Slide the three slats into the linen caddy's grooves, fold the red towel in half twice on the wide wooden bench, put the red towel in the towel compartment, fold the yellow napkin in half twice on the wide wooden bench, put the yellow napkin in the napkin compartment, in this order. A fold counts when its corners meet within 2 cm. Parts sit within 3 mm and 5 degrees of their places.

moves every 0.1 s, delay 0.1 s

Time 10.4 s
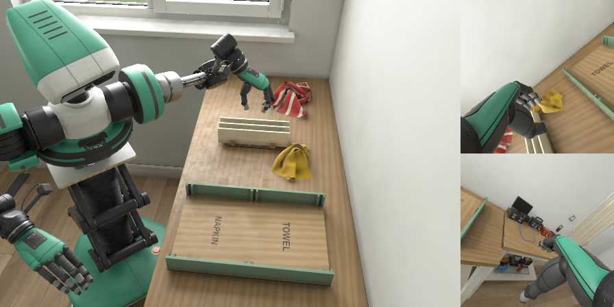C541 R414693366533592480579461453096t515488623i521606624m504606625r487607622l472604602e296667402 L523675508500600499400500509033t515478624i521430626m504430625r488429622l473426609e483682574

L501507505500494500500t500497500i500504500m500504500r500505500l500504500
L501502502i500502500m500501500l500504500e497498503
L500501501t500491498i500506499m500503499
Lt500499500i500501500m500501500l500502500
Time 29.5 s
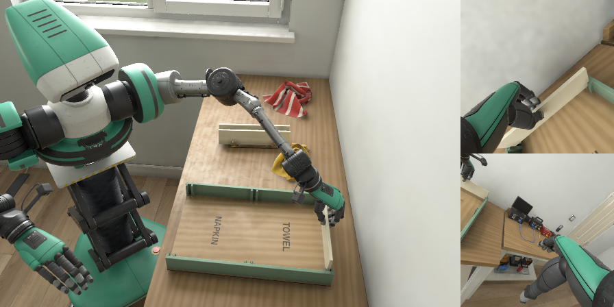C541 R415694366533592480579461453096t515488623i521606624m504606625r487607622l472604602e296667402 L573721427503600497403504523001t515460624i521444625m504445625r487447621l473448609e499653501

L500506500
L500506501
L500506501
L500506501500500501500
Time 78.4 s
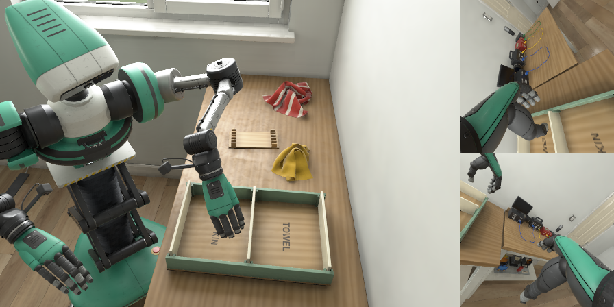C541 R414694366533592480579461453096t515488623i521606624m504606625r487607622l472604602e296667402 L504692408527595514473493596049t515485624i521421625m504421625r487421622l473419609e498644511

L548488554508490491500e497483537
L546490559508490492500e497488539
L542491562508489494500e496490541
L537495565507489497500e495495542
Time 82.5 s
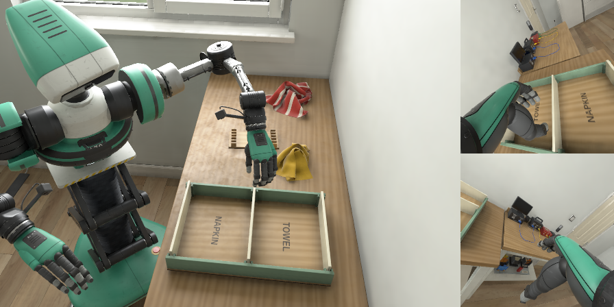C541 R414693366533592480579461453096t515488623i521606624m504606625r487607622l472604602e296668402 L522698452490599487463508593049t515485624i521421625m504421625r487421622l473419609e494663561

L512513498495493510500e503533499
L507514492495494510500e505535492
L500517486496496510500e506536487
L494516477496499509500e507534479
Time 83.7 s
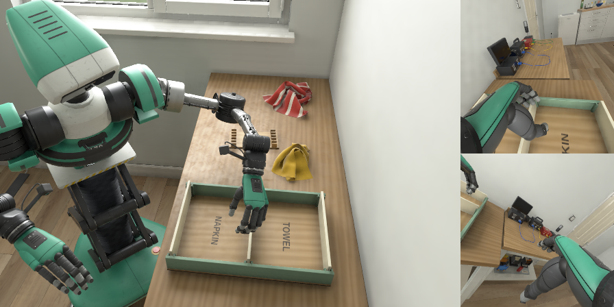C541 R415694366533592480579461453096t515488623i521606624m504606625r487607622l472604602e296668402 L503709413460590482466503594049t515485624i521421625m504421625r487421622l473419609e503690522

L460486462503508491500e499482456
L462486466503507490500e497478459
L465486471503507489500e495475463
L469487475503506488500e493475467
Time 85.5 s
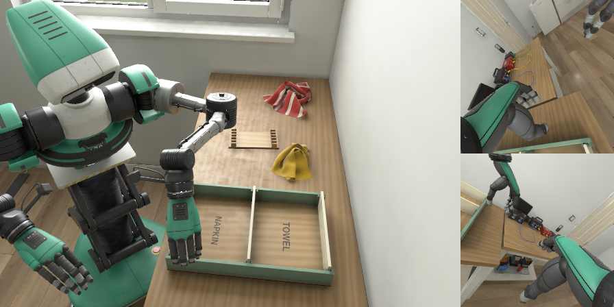C541 R414694366533592480579461453096t515488623i521606624m504606625r487607622l472604602e296668402 L473695385500600500487500599049t515485624i521421625m504421625r487421622l473419609e496665488

L500500501
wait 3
B500501502
B501502508
L500499501 B501503516
B502504523
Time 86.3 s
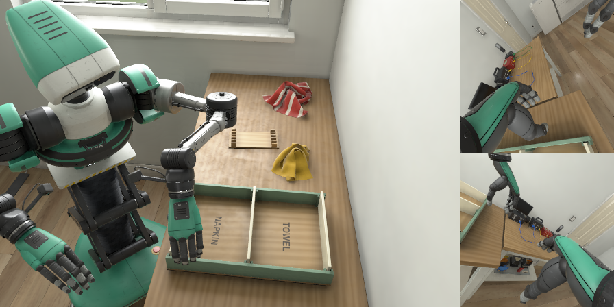C541 R417694367534592481580461454096t515488623i521606624m504606625r487607622l472604602e299668400 L475695387500600500485500599049t515485624i521421625m504421625r487421622l473419609e497665492

B502505529
B503507536
B503508542
B504509548
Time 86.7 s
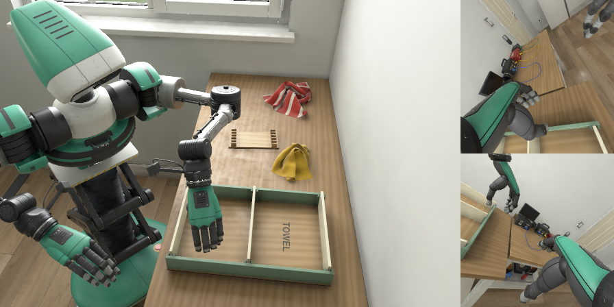C541 R436694373536592485584461463096t515488623i521606624m504606625r487607622l472604602e313668393 L491695400500600500474500597049t515485624i521421625m504421625r487421622l473419609e501665505

B504510554
B505511559
B505512564
B505513568
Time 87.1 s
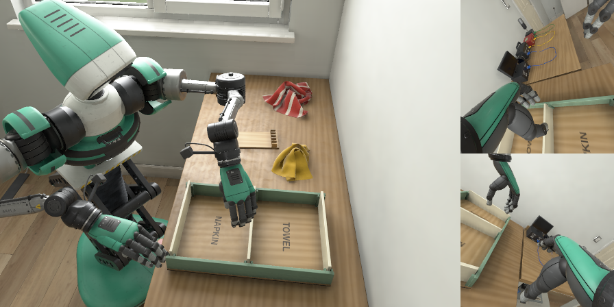C541 R463694387538592491590461479096t515488623i521606624m504606625r487607622l472604602e339668385 L513695423500600500457500590049t515485624i521421625m504421625r487421622l473419609e504665528

B505514572
B505514576
B505515578
B506516581
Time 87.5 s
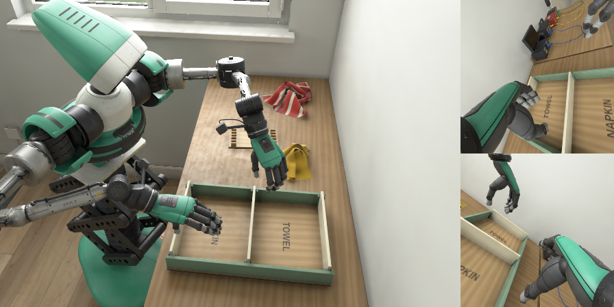C541 R490694408539592499592461497096t515488623i521606624m504606625r487607622l472604602e373668382 L532695453500600500440500580049t515485624i521421625m504421625r487421622l473419609e501665558

B506516583
B506516584
B506516584
B506516585
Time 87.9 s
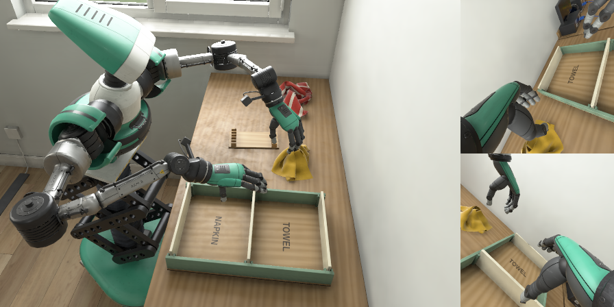C541 R521694446537592510589461523096t515488623i521606624m504606625r487607622l472604602e411668387 L548695501500600500420500560049t515485624i521421625m504421625r487421622l473419609e491665590

B506516585
B506516583
B506515581
B506515579
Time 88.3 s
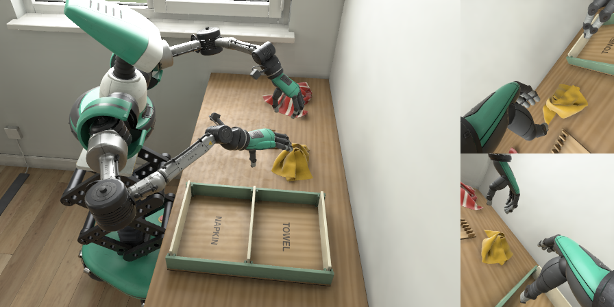C541 R536694481534592518582461542096t515488623i521606624m504606625r487607622l472604602e447668402 L551695541500600500409500541049t515485624i521421625m504421625r487421622l473419609e473665618

B505515577
B505514574
B505513570
B505512565
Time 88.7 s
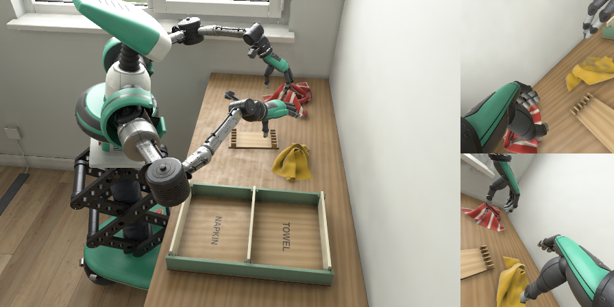C541 R544694521530592525571461559096t515488623i521606624m504606625r487607622l472604602e474668422 L544695582500600500402500519049t515485624i521421625m504421625r487421622l473419609e451665639

B504511560
B504510556
B504510550
B504509544
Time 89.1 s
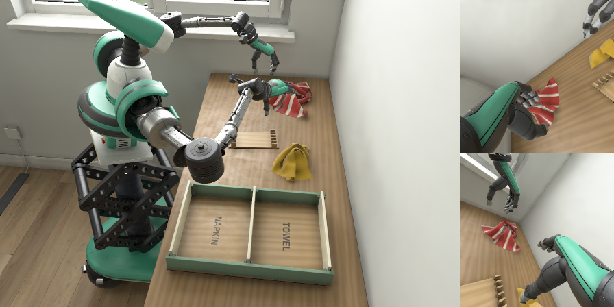C541 R543694554524592530558461572096t515488623i521606624m504606625r487607622l472604602e491668441 L532695615500600500400500500049t515485624i521421625m504421625r487421622l473419609e432665651

B503507538
B502506532
B502505525
B502503518
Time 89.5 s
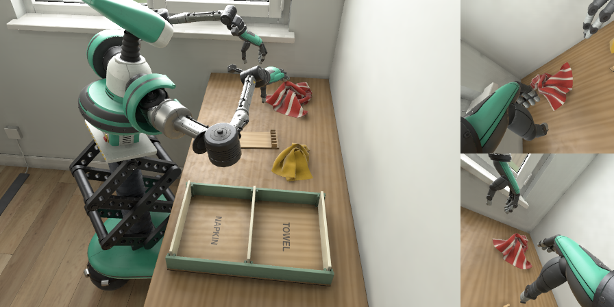C541 R540694571521592533550461577096t515488623i521606624m504606625r487607622l472604602e500668454 L523695630500600500400500490049t515485624i521421625m504421625r487421622l473419609e420665657

B501502512
hold
hold
hold
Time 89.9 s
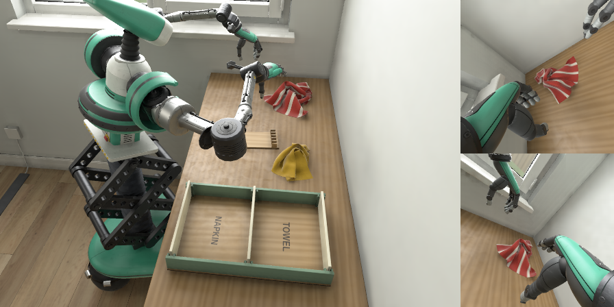C541 R539694575520592533548461578096t515488623i521606624m504606625r487607622l472604602e502668457 L521695634500600500401500488049t515485624i521421625m504421625r487421622l473419609e418665658

hold
hold
R503502500t500501500r500499500l500499500 L502502500
R508505500501499500500t500507502i500496501m500498500r500495500l500496502 L504505499t500499500
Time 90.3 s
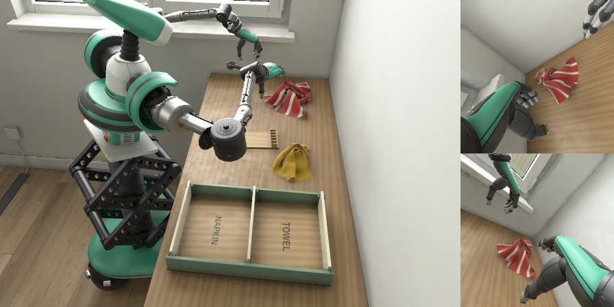C541 R539694575520592533548461578096t515488623i521606624m504606625r487607622l472604602e502668457 L521695633500600500401500488049t515485624i521421625m504421625r487421622l473419609e418665658

R515511501501497499500t500502501i500498501r500498500l500499501 L508510498i500501500
R521516501501495499500t500505501i500494501m500492500r500495500l500496502 L511515498i501500500r500501500
R526519501502495499500t500505500i500494500m500495500r500495500l500495503 L515519498i500501500m500501500
R529521500502494499500t500508500i500492500m500493500r500493500l500494503 L517520497l500501500
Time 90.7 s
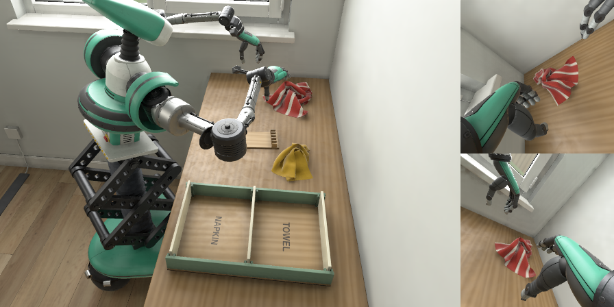C541 R548700576519591536543459580091t515493624i521599626m504600625r488601622l472600605e503669458 L526701633500600500401500488048t515485624i521422625m504422625r487421622l473419609e422668656

R531522500502494499500t500510500m500495500r500490500l500495502 L518521497
R531523501503494499500i500494500m500493500r500493500l501492503 L517522498
R531523502503494499500i500495500m500489500r500491500l501492503 L517523498t500499500i500501500
R532523502502494499500t500503498i500492500m500488500r500494500l500491502 L517522498i501500500r500501500
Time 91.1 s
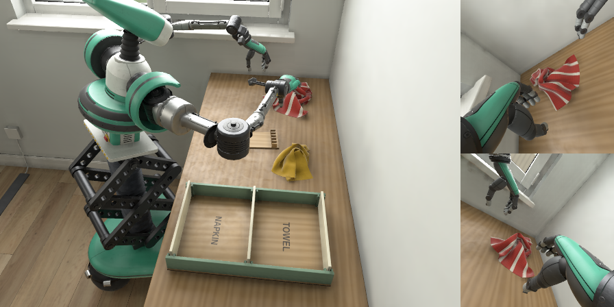C541 R562710577516590541535456583073t515504625i521591625m504592625r488591622l472591608e506671463 L533711632500600500401500488047t515484624i521422625m504422625r487421622l473420609e428672652

R532522501502494498500t500508499i500489500m500488500r500490500l500493501 L517522498t501495500i500502500m500502500
R531523501502494498500t500511500i500488500m500489500r500494500l500493500 L517522497t500499500i500501500m500501500l500501500e513506487
R529525502502494499500t500512500i500488500m500493500r500490500 L517521496t500496500i500502500m500501500
R526526503502495499500t500511500i500494500m500494500l500494500 L517520496t500501500i500501500
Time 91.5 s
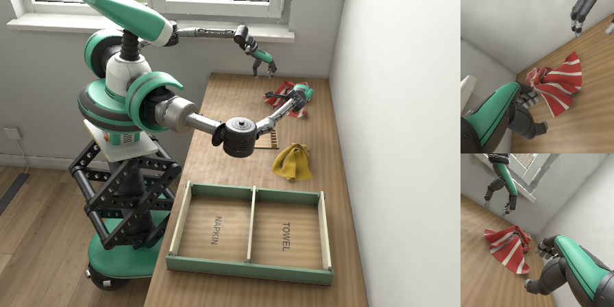C541 R574719578514589544528454584052t515512624i521580625m504579625r488582622l473582609e511678472 L540720631500600500401500488043t515482624i521424625m504424625r487422622l473420609e434675646

R517527506502497499500t500509500i500495500m500495500r500490500 L516520498i500500501
R508524509t500503500i500495500m500495500r500495500l500496500 L514517500i500499500
R502518507500500499500t500502500i500495500m500495500r500495500l500496500 L510511500
R499511505t500503500i500496500m500496500r500497500l500496500 L506506499
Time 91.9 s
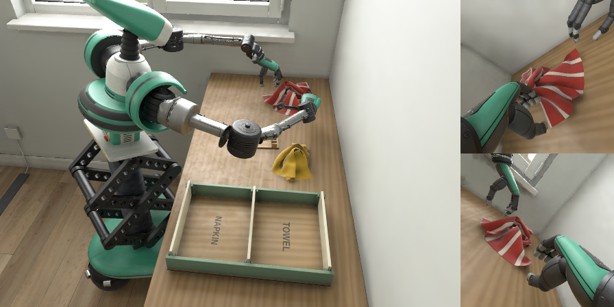C541 R580730581512588546524452584036t515521624i521572625m504573625r488573622l472577609e513685479 L547728630500600500401500488044t515482624i521424626m504424625r487422622l473421609e439679640

Rt500509498i500496499m500498499l500495500
Rt500501500i500499500m500499500l500499500
Rt500504500i500497500m500498500l500498500
R500500500t501510498i500494499m500496499 L500500500
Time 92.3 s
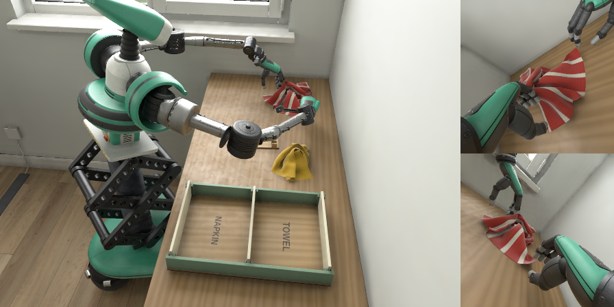C541 R580732581513588546524452584028t515526624i521569625m504570625r488570622l472573609e513686479 L548729630500600500401500488044t515482624i521423625m504424625r487422622l473421609e439679639

Rt500502500i500499500m500499500
Rt499496500i500503500m500501500
R500500501t499492502 L499501500
R500502502 L499502500
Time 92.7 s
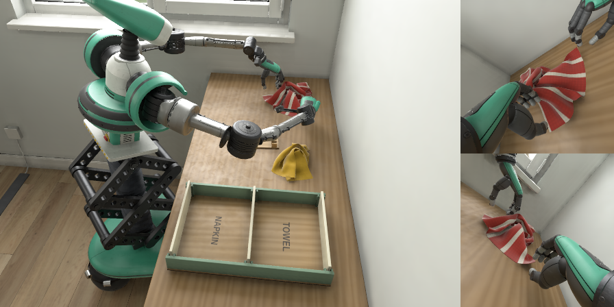C541 R580732581513588546524452584027t515526624i521569625m504569625r488570622l472572609e513686479 L548729630500600500401500488044t515482624i521423625m504424625r487422622l473421609e439679639

R500504503 L500504500
R501505504 L500506501
R501506505 L500508501
R501507507 L500509501
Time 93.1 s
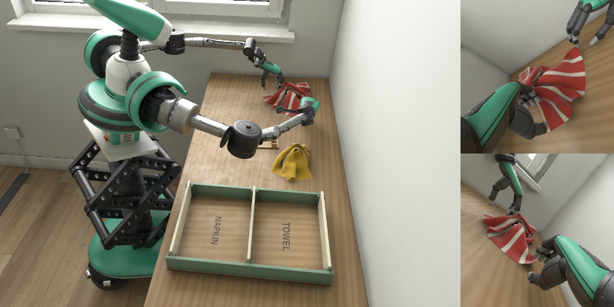C541 R580735583513588546524452584030t515524625i521569625m504569625r488570622l472572609e514688481 L548732630500600500401500488044t515482624i521423625m504424625r487422622l473421609e439681638

R501507508 L499509500
R502506508 L499509500
R502504509 L500509500
R503503509 L500509500
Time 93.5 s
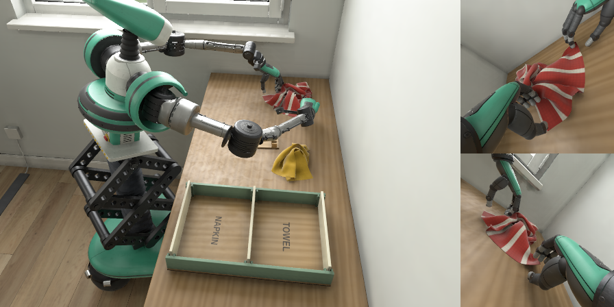C541 R581738587513588546524452584030t515524625i521569625m504569625r488570622l472572609e514690485 L548736630500600500401500488044t515482624i521423625m504424625r487422622l473421609e439683638

R503501510 L500509499
R502501510 L500509499
R502501510 L500509499
R502501508 L500508500
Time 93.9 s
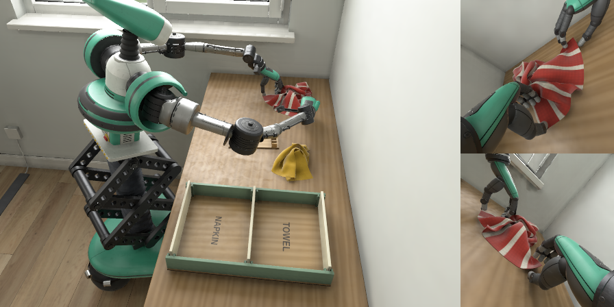C541 R582738591513588546524452584029t515525625i521569625m504569625r488570622l472572609e515690490 L548739630500600500401500488044t515482624i521423625m504424625r487422622l473421609e440685637

R501501506t500499499 L500505500
R501501504 L500504500
hold
Rt500499500 Li500501500
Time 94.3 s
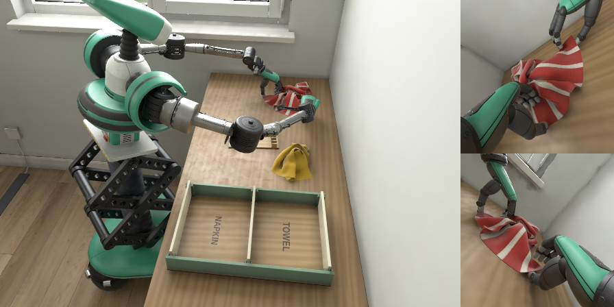C541 R582738593513588546524452584029t515524624i521569625m504569625r488570622l472572609e515691492 L548741630501600500401501488044t515483624i521423625m504424625r487422622l473421609e440685637

hold
Rt500499501
hold
Lm500499500
Rt501500500r500497500l500497500 Lt500497500i500502500m500501500r500506500l500505500
Rt500506499i500498500m500499500r500495500l500495500 Lt501487498i500506499m500503499r500507500l500506500
Rt501512497i500494499m500497499r500495500 Lt502479496i500510498m500505499
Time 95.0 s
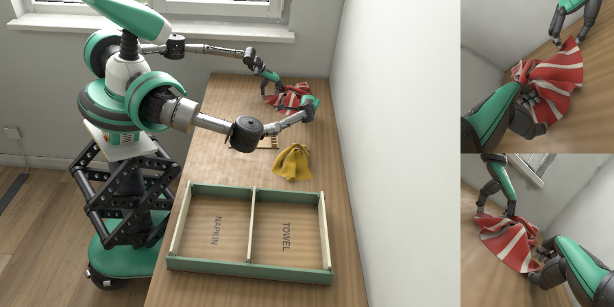C541 R582738593513588546524452584029t515525624i521569625m504569625r488569622l472570609e515691492 L548741630501600500401501488043t515483624i521425625m504424625r487425622l473423609e440685637

Rt501518495i500491498m500495499 Lt502477495i499511498m500506499l500503500
Rm500495499r500498500l500498500 Lt501488497m500505500r500503500l500504500
Rt499491502i500504501m500501501r500503500l500503500 Lt500499501i500503501r500505500l500505500
Rt499489504i500505502r500499500l500499500 Lt499505502i500500501r500504500l500503500
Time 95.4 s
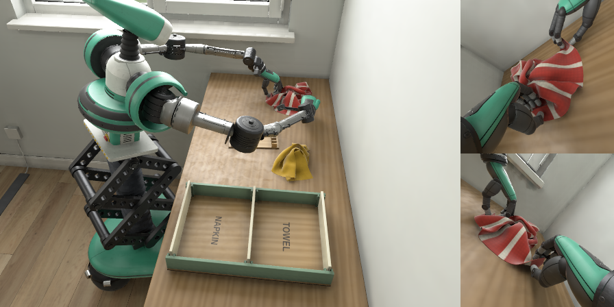C541 R583738593513588546524452584006t516542620i521561623m504564624r488564622l472566609e515691492 L548741630501600500401501488012t516461620i520436623m504431623r487430622l473429609e440685637

Rt499494503i500502501m500501501r500497500l500497500 Lt499509503i501497501m500499501r500500499l500499500
Rt501508498i500495499m500498499 Lt499512503i501495502m500499502r500497500
Rt502517495i500491498m500495499r500497500 Li501495502r500497500
Rt500497501i500499501m500497500r500501500l500501500 Lt500505501i500496501r500502500l500502500
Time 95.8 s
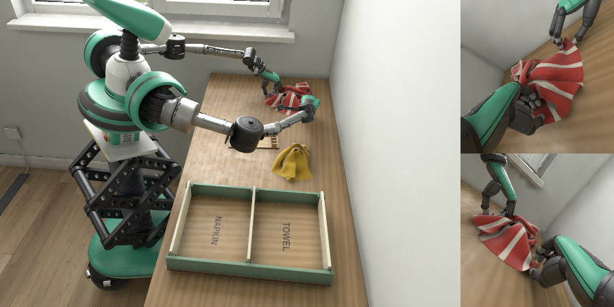C541 R583738593513588546524452584012t516536622i521563624m504565625r488562622l472564609e515691492 L548741630501600500401501488022t515470623i521434625m504431625r487431622l473429609e440685637

Rt500499501i500501500m500500501r500499500l500499500 Lt500494499i500502499m499500500r500505500l500505500
Rt500505499i500497499m500498499r500498500l500498500 Lt501487497i499506498m500502499
Rt499494502i500501501m500500501r500501500l501501500 Lt501484496i500508498m500503499
Rt499496501i500502501r500498500l501498500 Lt502480493i499510498m500505499
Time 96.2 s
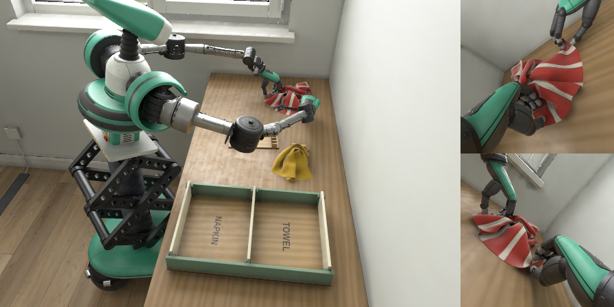C541 R583738593513588546524452584004t516541622i521559624m504562624r488561622l472563609e515691492 L548741630501600500401501488012t516462621i521437624m504433624r487435622l472434609e440685637

Rt500502500i500499500m500498500r500497500l500497500 Lt502480492i500511497m500506499r500501500l500501500
Rt502516494i500492497m500495498r500496500l500496500 Lt503478489i499513495m500508498r500502500l500502500
Rt502520492i500489496m500494497 Lt503481490r500503500l500503500
Rt499493502i500503501m500501500r500501500l500501500 Lt502484492i500513496r500503500l500503500
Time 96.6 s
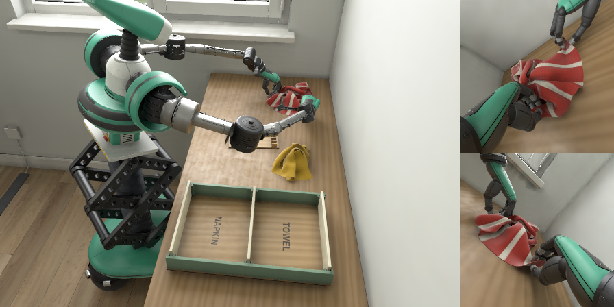C541 R583738593513588546524452584000t516545621i521558624m504559624r488558622l472560609e515691492 L548741630501600500401501488000t516454619i520439623m504439623r487437622l472436609e440685637

Rt500498502i500501501m500501501r500499500l500499500 Lt502487494i500512497m500503500r500503500l500503500
Rt501505498i499497499m500499500 Lt501491496i500510497m500502500
Rt502513495i499493498m500496499r500498500l500498500 Lt501494498i499508498m500501501r500502500l500502500
Rt501514494i499492497m500495498r500498500l500498500 Lt501491497i500510497m501502500r500502500l500502500
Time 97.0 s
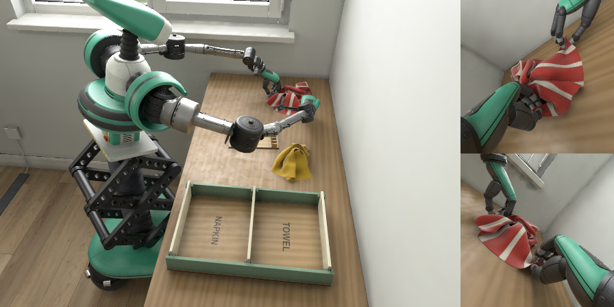C541 R583738593513588546524452584000t516544621i521558624m504559624r488557622l472559609e515691492 L548741630501600500401501488000t516454620i521440624m504440623r487440622l472438609e440685637

Rm500497499
Rt502518491i500488496m500495499 L499503500t503481490i500515494m501505498r500502500
Rt503519490i500487495m500495498 Lt503478488i499517493m500506497l500501500
Rt504526485i500482493m501493497r500499500l500499500 Lt503475485i498519492m500507497
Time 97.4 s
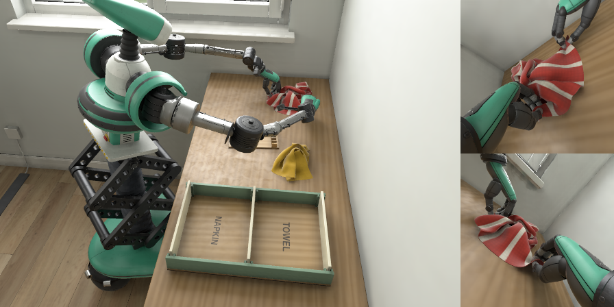C541 R583738593513588546524452584000t516547621i521558624m504556624r488556622l472558609e515691492 L548741630501600500401501488000t517454620i522440624m505441623r487443622l472440609e440685637

Rt504527484i499481492m501493497 Lt503474485i498520492m500507497l500501500
Rt504527484m501493497r500498500l500498500 Li499521492
Ri496480492m500492497 Lr500501500l500501500
Ri496480491r500498500l500498500 Lt504474484i500522491m500507497l500502500
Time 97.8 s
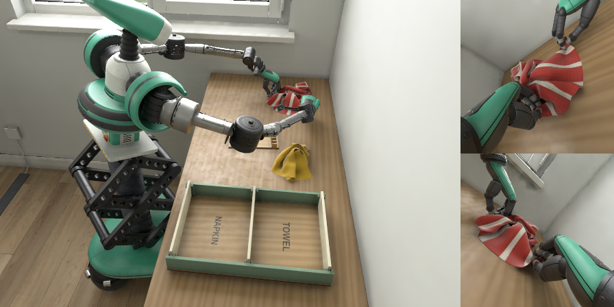C541 R582738593513588546524452584000t516550620i522558625m504554623r488554622l472556609e515691492 L548741630501600500401501488000t516452620i522439625m504443623r487443622l472441609e440685637

Rt504525484i497479491 Lt504474484i498523491m500507498r500502500
Rt505526484i498478491m501492497r500498500l500498500 Lt504474484
Lm501507497l500501500
Ri499478490 Lt506474484i499522490m501507497r500501500l500501500
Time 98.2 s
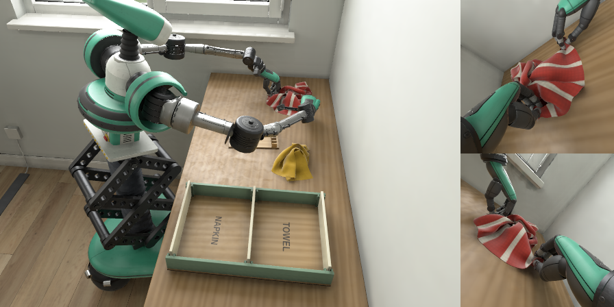C541 R583738593513588546524452584000t517552619i527557625m504553624r488552622l472554610e515691492 L548741629501600500401501488000t513451620i519441625m503443623r487445622l472443609e440685637

R500501501t503526484i493479490m501492496r500499500l501499500 Lm501508497r500501500
Ll500501500
Ri498477489 Lt505475484i493518492r500501500
Rm500491496 Lt505475485i491515493m501510496l500501500
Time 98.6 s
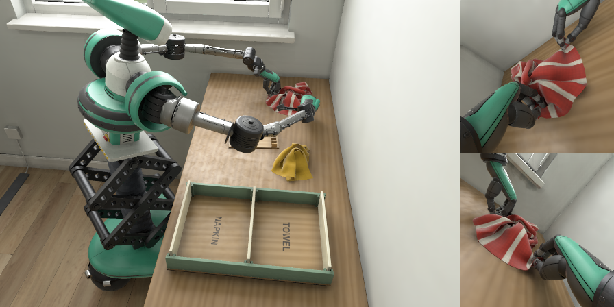C541 R582738593513588546524452584000t517553619i523558626m505554624r488551622l473553610e515691492 L548741630501600500401501488000t515449619i529447624m503442624r487446622l472444609e440685637

Lr500501500
Lt506475485i492516493
Li497519491r500501500l500501500
L500500501500500500500
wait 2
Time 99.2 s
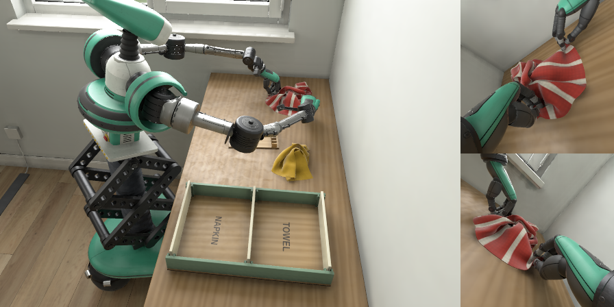C541 R582738593513588546524452584000t516553619i524558626m503553624r488551622l473553610e515691492 L548740630501600500401501488000t512448619i522445625m503441625r487447622l472445609e440685637

L500501500t508475484m502512495
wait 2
R500499500 L500500500
R500497500 L499498500
R499494499 L499494500500499499500
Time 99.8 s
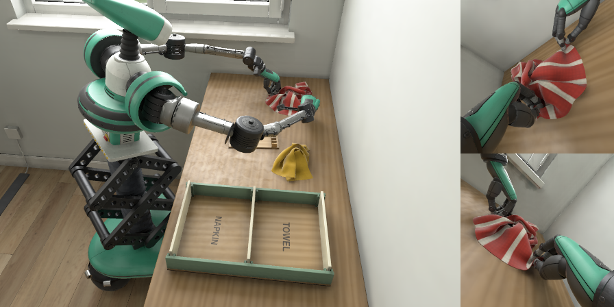C541 R583738593513588546524452584000t516553619i524558626m503553624r488551622l473553610e515691492 L548740630501600500401501488000t512448619i522445625m503441625r487447622l472446609e439685637

R499491498500501500500 L499490500i497520491
R499488497 L498487499500499499500
R498487497 L498486499500499499500
R498487498 L498485499500499499500r500501500
